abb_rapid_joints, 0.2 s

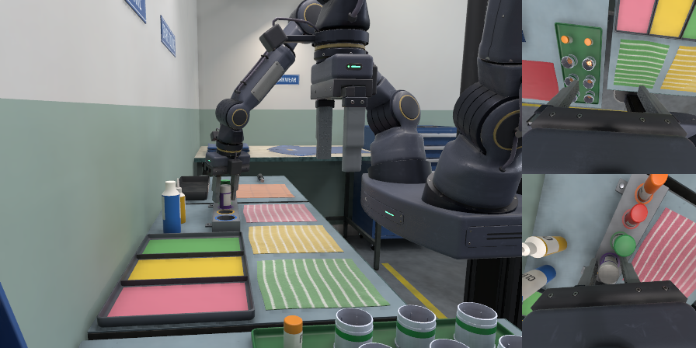R joints -19 49 -19 94 -26 39 87, 527 -190 63, 10 -18 -98, -87 -50 0, 41. L joints -6 8 -19 106 -19 63 -5, 387 339 233, 0 0 -100, 0 -100 0, 110. Torso joints 530. Base. Camera 539 829 291, -11 -98 -16, -99 11 0
T_ROB_R: MoveAbsJ [-19.5,49.4,-19.1,93.6,-26.4,39.1,86.8], vmax, fine, tool0;
T_ROB_R: g_MoveTo 41.0;
T_ROB_L: MoveAbsJ [-5.6,8.0,-19.4,105.5,-18.9,63.4,-5.5], vmax, fine, tool0;
T_ROB_L: g_MoveTo 110.0;
Set_torso [530.0];
Set_base [0.0,0.0,0.0];

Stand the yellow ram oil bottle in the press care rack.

T_ROB_R: MoveAbsJ [-19.8,48.4,-19.1,93.6,-26.3,40.1,86.5], vmax, fine, tool0;
Set_base [0.1,0.1,0.0];
